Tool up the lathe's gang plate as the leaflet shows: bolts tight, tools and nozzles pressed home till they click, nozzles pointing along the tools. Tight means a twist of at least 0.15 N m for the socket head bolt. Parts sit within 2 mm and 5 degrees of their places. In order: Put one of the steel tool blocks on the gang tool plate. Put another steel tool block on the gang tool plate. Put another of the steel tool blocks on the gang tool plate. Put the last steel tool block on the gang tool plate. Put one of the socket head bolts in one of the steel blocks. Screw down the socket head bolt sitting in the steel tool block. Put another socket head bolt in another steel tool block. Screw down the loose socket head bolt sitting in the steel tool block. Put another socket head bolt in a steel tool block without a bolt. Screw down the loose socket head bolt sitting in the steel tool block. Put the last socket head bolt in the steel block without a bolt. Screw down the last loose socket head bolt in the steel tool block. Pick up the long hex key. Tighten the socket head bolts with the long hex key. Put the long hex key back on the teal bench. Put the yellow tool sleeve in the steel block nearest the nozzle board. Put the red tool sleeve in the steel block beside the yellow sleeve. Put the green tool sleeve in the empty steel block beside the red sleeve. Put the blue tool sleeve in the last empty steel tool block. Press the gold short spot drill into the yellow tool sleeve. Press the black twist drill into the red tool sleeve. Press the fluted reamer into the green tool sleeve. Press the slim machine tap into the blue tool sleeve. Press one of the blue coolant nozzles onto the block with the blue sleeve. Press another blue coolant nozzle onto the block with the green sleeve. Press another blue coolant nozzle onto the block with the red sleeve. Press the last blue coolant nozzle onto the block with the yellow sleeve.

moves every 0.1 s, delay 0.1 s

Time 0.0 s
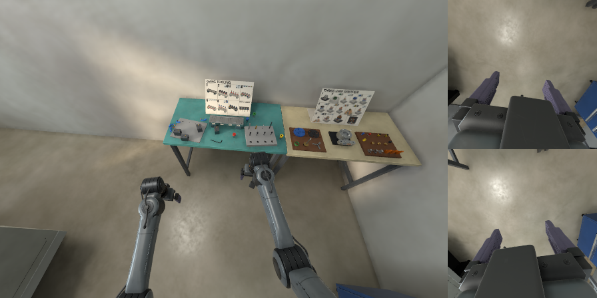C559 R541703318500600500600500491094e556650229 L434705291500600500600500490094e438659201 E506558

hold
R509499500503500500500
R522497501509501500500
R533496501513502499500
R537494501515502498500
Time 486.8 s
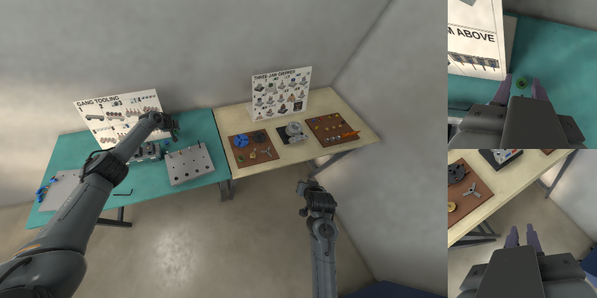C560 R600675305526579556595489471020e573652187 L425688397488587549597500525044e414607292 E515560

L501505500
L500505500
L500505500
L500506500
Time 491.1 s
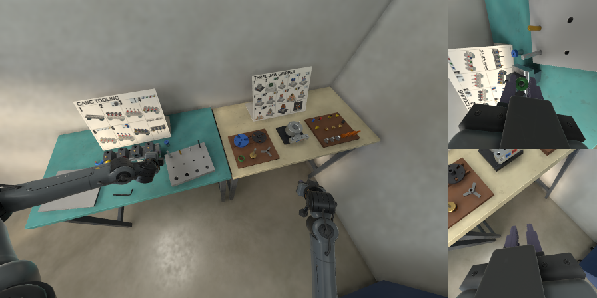C560 R600675305526579556595489471020e573652187 L417672340480568571491571430027e365587261 E515560

L490501487499513516500
L488503488499515518500
L483505486499518523500
L479507487499519525500
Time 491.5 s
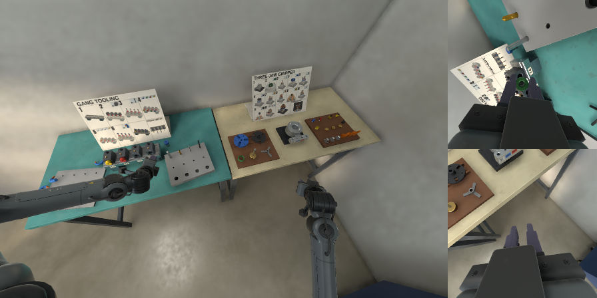C560 R600675306526579556595489471020e573652187 L412674334479563575456562435027e362584256 E515560

L476508490499519526500
L473509495499519526500
L471512498499519527500
L469513500499518527500
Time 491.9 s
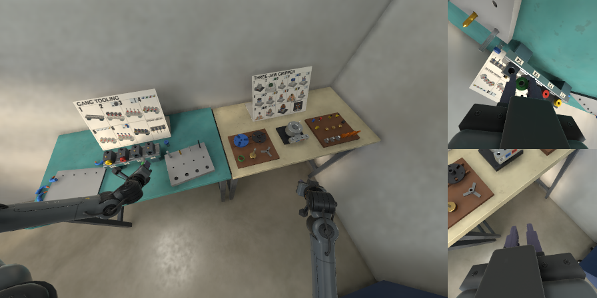C560 R600675305526579556595489471020e573652187 L401678330478556580419535453027e361584253 E515560

L470513501498517526500e502503503
L477510504499512520500
L486505509500507511500
L492503506499504506500
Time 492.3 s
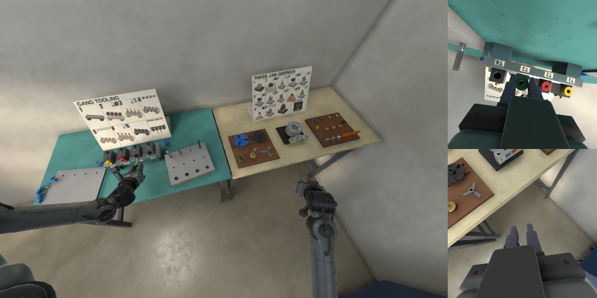C560 R600675305526579556595489471020e573652187 L389683331478550583404504472027e361586254 E515560

L496501504
L498500502500500501500
hold
hold
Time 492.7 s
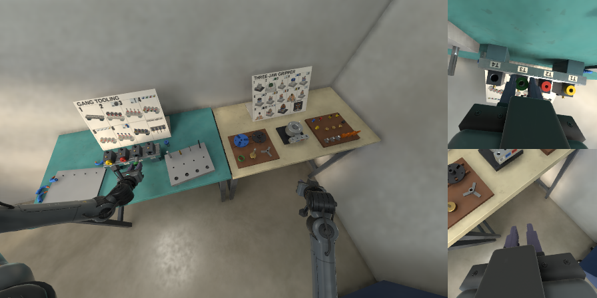C560 R600675305526579556595489471020e573652187 L388684333478550584403500474027e361586254 E515560

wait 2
L499500501
L499499503500501500500
L499499505
L498499506
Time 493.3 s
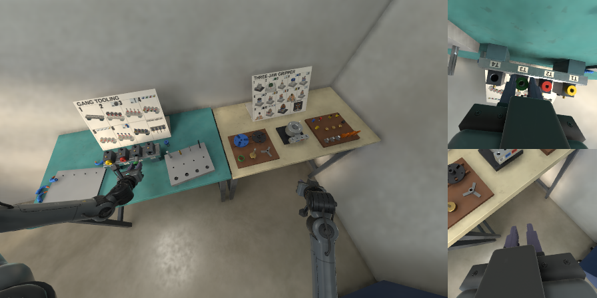C560 R600675305526579556595489471020e573652187 L387683334478550584403500475027e361586254 E515560

L499499506
L498499505
L498500505
L498500505
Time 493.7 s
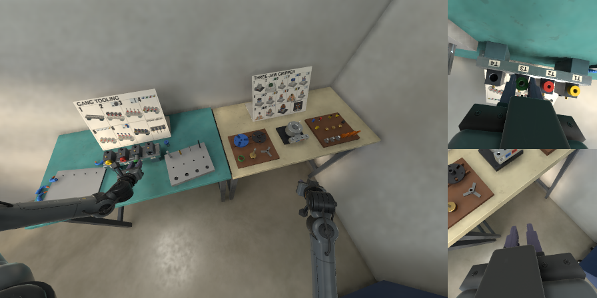C560 R600675305526579556595489471020e573652187 L387683336478550584403500475027e361586254 E515560

L499500506
L498499506
L498499506
L498499505
